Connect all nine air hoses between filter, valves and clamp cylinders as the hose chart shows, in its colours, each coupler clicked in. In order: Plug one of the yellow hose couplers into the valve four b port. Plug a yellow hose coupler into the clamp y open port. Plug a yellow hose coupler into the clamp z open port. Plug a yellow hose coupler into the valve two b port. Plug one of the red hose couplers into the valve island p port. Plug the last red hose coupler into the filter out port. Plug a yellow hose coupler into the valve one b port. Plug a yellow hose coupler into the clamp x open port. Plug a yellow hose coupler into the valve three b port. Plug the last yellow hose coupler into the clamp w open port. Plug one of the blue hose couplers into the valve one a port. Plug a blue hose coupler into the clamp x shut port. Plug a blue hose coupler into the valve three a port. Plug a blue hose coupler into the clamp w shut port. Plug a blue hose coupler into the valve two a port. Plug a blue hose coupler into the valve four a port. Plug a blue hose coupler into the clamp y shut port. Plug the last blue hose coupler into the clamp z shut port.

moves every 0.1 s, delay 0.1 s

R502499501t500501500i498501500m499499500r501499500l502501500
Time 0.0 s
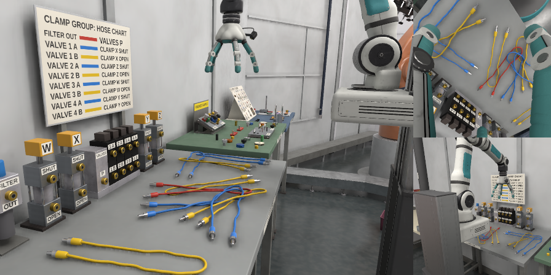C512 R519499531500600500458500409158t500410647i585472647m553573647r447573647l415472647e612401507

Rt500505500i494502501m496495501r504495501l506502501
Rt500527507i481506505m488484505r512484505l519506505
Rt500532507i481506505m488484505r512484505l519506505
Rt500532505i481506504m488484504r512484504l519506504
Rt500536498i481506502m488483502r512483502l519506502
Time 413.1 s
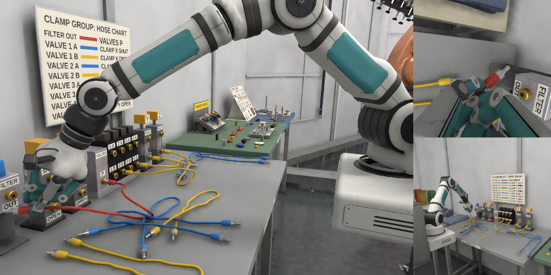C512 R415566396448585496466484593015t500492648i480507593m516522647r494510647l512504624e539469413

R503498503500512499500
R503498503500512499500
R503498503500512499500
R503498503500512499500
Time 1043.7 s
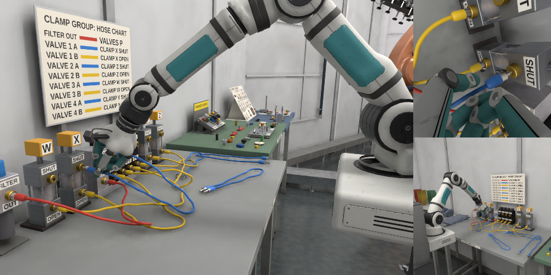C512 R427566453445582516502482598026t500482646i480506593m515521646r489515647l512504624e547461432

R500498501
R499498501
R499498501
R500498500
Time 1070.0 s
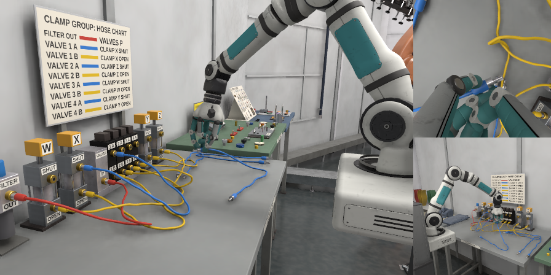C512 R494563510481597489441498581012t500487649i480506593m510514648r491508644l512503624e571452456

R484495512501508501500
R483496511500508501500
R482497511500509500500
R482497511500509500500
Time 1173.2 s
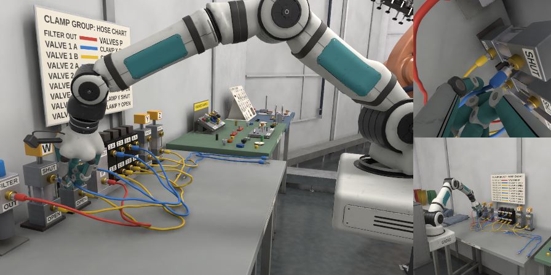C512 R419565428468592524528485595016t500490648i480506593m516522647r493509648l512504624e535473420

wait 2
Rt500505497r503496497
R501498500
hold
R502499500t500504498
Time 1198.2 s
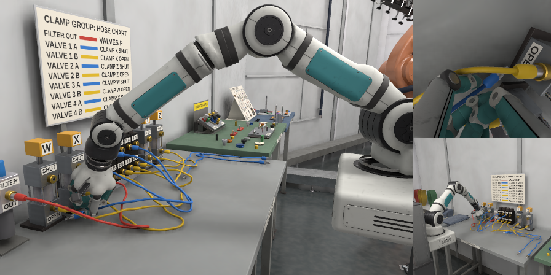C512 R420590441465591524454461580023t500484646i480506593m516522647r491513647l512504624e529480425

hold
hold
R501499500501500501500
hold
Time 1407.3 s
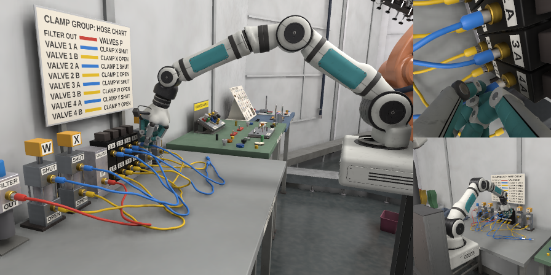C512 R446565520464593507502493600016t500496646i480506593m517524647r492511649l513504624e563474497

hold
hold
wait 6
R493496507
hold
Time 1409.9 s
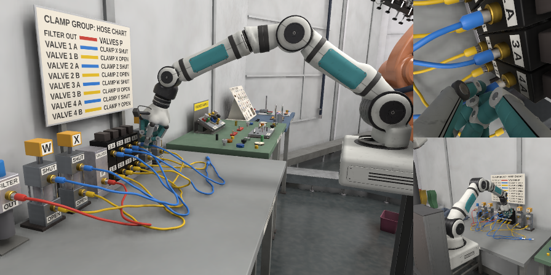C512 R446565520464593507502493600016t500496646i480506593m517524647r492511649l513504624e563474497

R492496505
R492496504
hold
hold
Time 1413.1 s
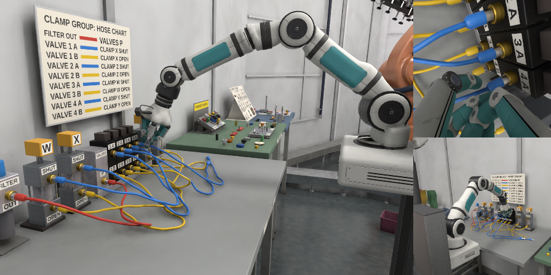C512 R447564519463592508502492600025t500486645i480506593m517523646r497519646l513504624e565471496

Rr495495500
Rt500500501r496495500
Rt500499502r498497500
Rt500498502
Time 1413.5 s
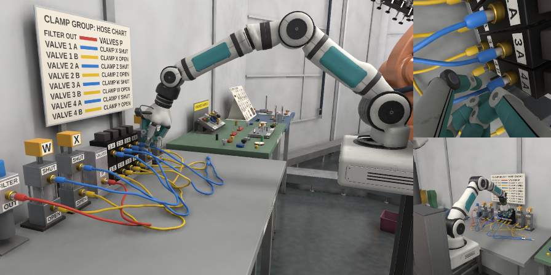C512 R447564519463592508502492600024t500486646i480506593m517523646r491514646l513504624e565471497

Rr499499500
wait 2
R502497500
R503494500
R503491500
R504489500
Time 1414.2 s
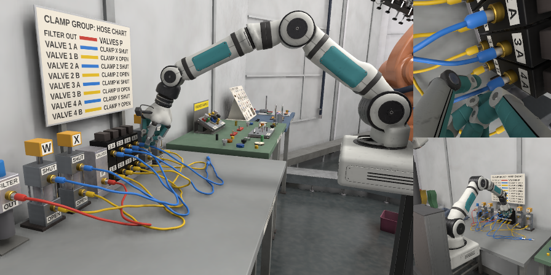C512 R448563519463592508502492600024t500484646i480506593m517523646r490513647l513504624e566470496

R505488500
R506487499
R508485500
R511484501
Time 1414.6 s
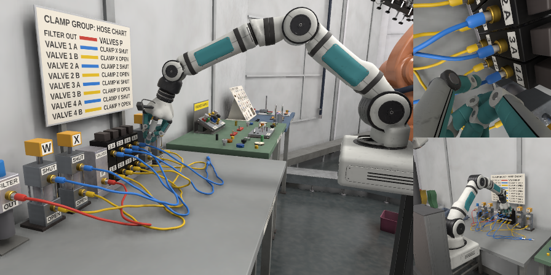C512 R449558519463592508502492600024t500484646i480506593m517523646r490513647l513504624e569467496

R515485502
R517486503500501500500
R519490509500504500500
R521496516500507499500
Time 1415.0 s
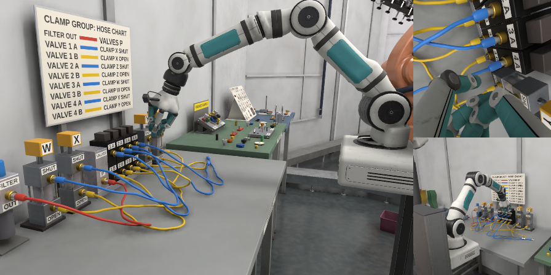C512 R456552520463592508503492600024t500484646i480506593m517523646r490513647l513504624e575461496

R522502524499511499500
R523505529500514499500
R524507531500515499500
R525506530500515500500
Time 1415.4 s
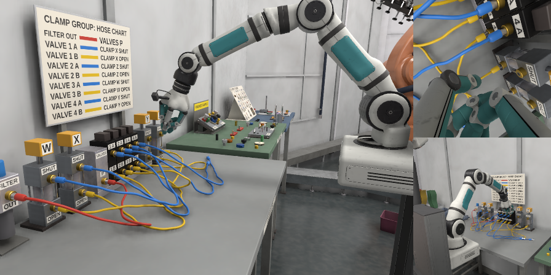C512 R465554531466593514521492598024t500484646i480506593m517523646r490513647l513504624e579458498

R526506529500515500500
R526506527501515500500
R526507527501515500500
R526508526500515500500
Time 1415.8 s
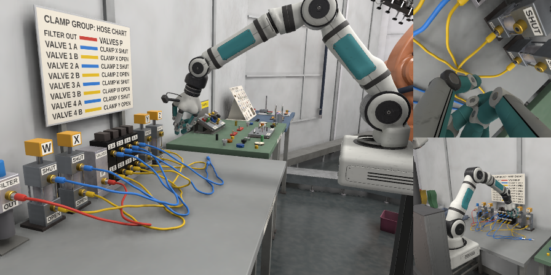C512 R476557543470593522543492590024t500484646i480506593m517523646r490513647l513504624e584455500

R524510526500515500500
R522514526500514500500
R521517527500513500500
R519517527500513500500
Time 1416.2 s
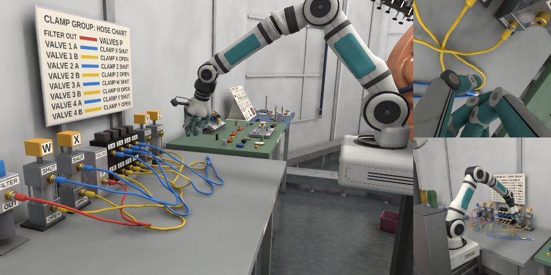C512 R486563555475593528561493579024t500484646i480506593m517523646r490513647l513504624e585455504

R519517526500513499500
R520518524501513499500
R522518524501514500500
R522517524500514501500
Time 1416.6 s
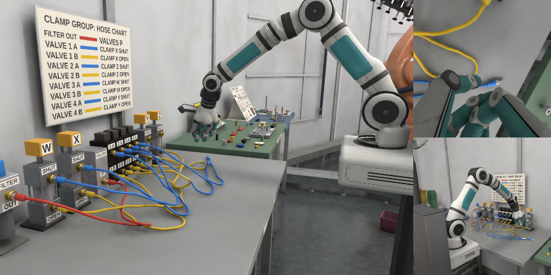C512 R494570565481593532574492567024t500484646i480506593m517523646r490513647l513504624e583457507

R519516521500511500500
R515516517501509500500
R508514511
R504513507500502500500
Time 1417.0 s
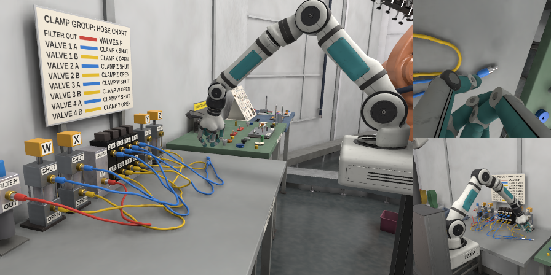C512 R502578575487593535585492552024t500484646i480506593m517523646r490513647l513504624e582460512

R501512505
R500511503
R500508502
R501504502
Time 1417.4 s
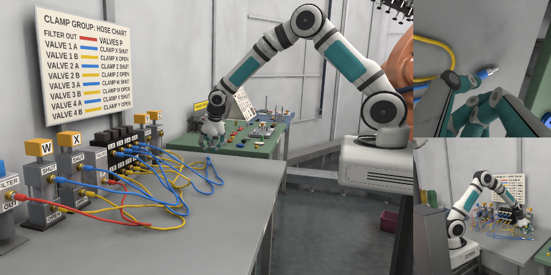C512 R502584576487593535586492551024t500484646i480506593m517523646r490513647l513504624e580463514

hold
hold
hold
R501501499
R501503499
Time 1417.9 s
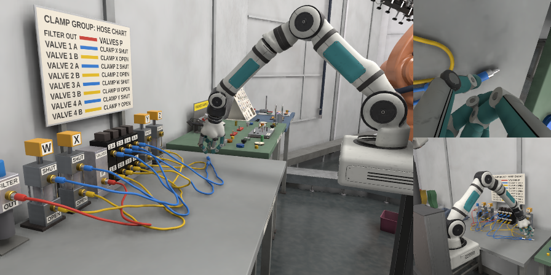C512 R502585577487593535586492551024t500484646i480506593m517523646r490513647l513504624e579463514

R502505498
R502507498
R502508498500501500500
R502508498
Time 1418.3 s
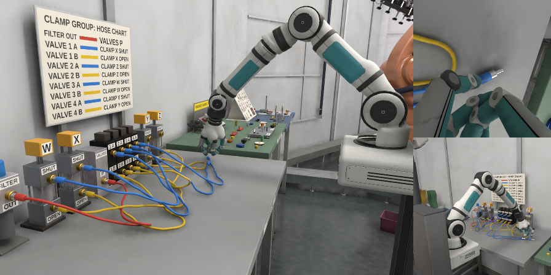C512 R502588576487593535586492551024t500484646i480506593m517523646r490513647l513504624e578464515

R502506499
R502505499
R501505500
R501504500
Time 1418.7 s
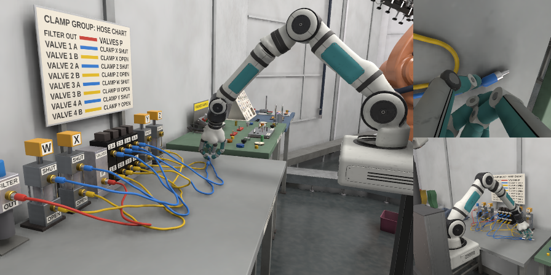C512 R503591575488593535586492550024t500484646i480506593m517523646r490513647l513504624e577466515

R501503500501500500500
R501502500
R501502500500500500500
hold
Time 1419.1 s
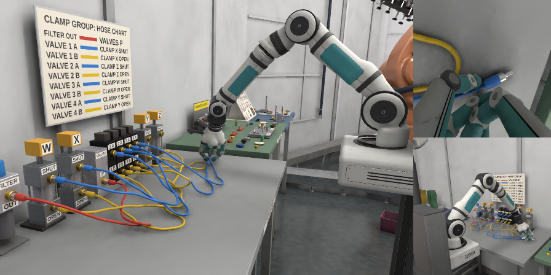C512 R503593575488593536586492550024t500484646i480506593m517523646r490513647l513504624e576466515

hold
hold
R501500501
R501499502
R501499502
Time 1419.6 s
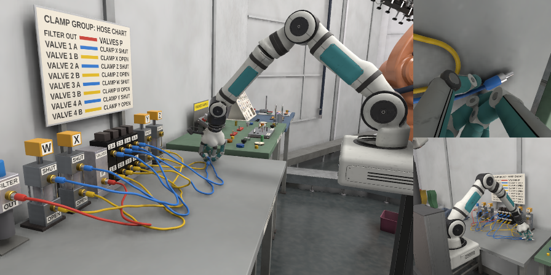C512 R503593576488593536586492550024t500484646i480506593m517523646r491513646l513504624e576466516

R501500502
R501501501
Rr499501501
hold
Rr498502502
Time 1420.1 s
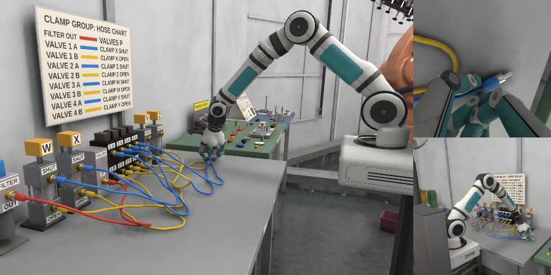C512 R503593576488593536586492550023t500484646i480506593m517523646r491513646l513504624e576467516

R501501500t500500499
Rr497503503
Rt500507500r499500502
Rr504493499
Rt500506501r504492499
Rr503492499
Rt500502500r503492498
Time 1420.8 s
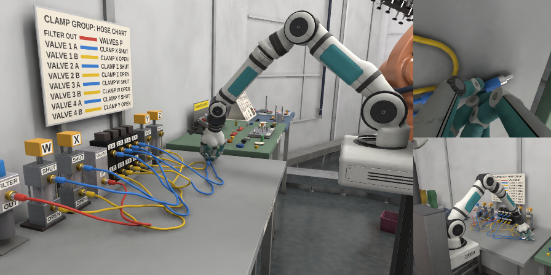C512 R503593576488593536586492550016t500491647i480506593m517523646r495508647l513504624e576467516

Rt500504499r503491497
Rt500508496r505489495
Rt500512492r503494496
Rt500510493r502497497
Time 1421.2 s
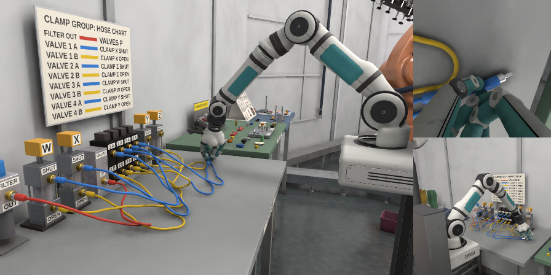C512 R503593576488593536586492550015t500490648i480506593m517523646r495506647l513504624e576467516

Rr501499498
hold
Rt500510493r502497498
Rt500511493r503495497
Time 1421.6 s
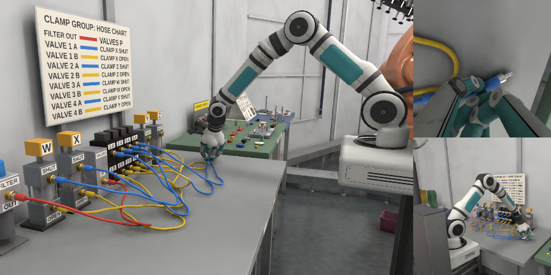C512 R502593576488593536586492550015t500491647i480506593m517523646r495507646l513504624e576467516

Rt500496499r495507501
Rt500485502
Rt500485502r495506501
Rt500485502r494506500
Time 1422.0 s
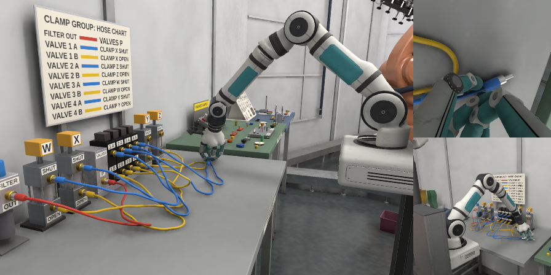C512 R503593576488593536586492550022t500485646i480506593m517523646r493511646l513504624e576467516

Rt500485501r494506500
Rt500485500r494506500
Rt500491499r493507501
Rt500501499r494507503
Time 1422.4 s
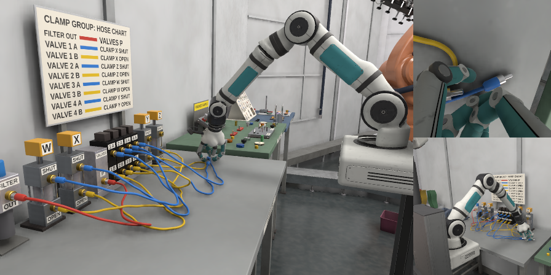C512 R503593576488593536586492550037t500470645i480506593m517523646r487517645l513504624e576467516

Rt500511499r496505504
Rt500510499r501499502
Rr504494501
Rr505493500
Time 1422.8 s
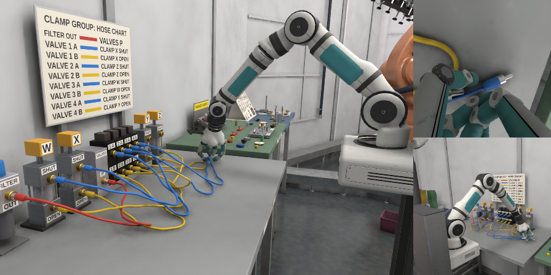C512 R503593576488593536586492550031t500479644i480506593m517523646r488517646l513504624e576467516

Rr504493500
Rr500497501
R500499501499500500500r495502503
R500498503498500500500r490508503
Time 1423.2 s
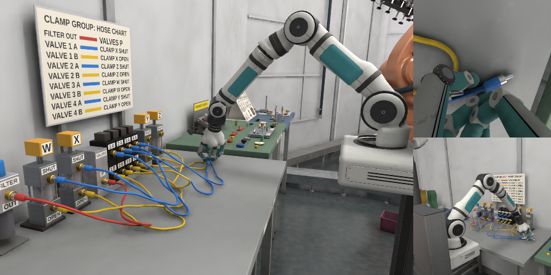C512 R503593576488593535586492550025t500480644i480506593m517523646r493510646l513504624e576467516

R500498504498500500500r491505501
R501498504498500500500r493505500
R501499504r495507500
R500499505499501500500r497509500
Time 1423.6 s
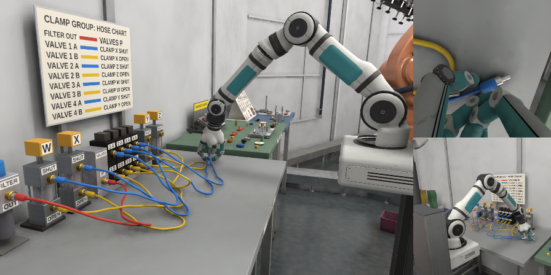C512 R502593578488594533586493550030t500480644i480506593m517523646r486515646l513504624e576468517

R500500505r501509501
R500500504r504507503
R500500503r509498501
R500500503r507494500
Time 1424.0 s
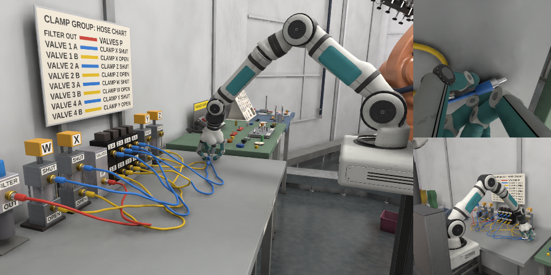C512 R502593579489594532586493550033t500480644i480506593m517523646r489522647l513504624e576468518

Rr502491500
Rr498489500
Rr494493500
Rr490496500
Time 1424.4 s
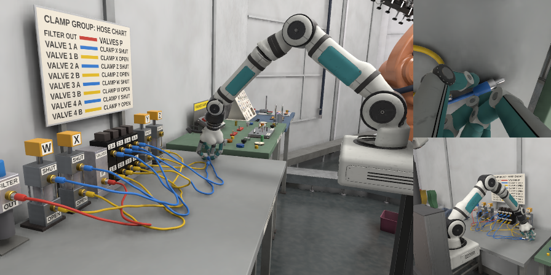C512 R502593580489594532586493550026t500480644i480506593m517523646r492511647l513504624e576469519

Rr488502500
Rr491504500
Rr496507500
Rr499513502
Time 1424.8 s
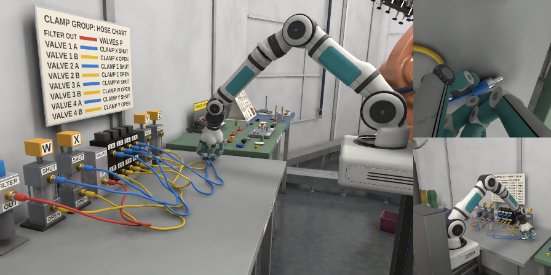C512 R502593580489594532586493550029t500480644i480506593m517523646r485511644l513504624e575469519

Rr503517504
Rr506515504
Rr510507502
Rr508496500
